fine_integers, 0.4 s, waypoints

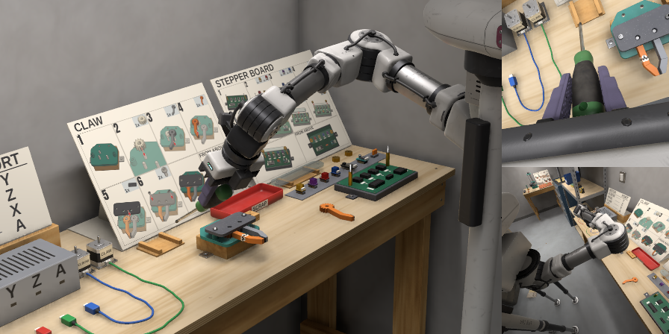R 558 431 179, 55 20 -81, 22 -97 -9, 33. Camera -815 1041 796, 84 -42 -35, -46 -89 -3
55793,43139,17869,-28430,-2776,-8879,3271

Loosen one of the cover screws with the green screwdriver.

59404,44522,23864,-30349,3842,-2728,32
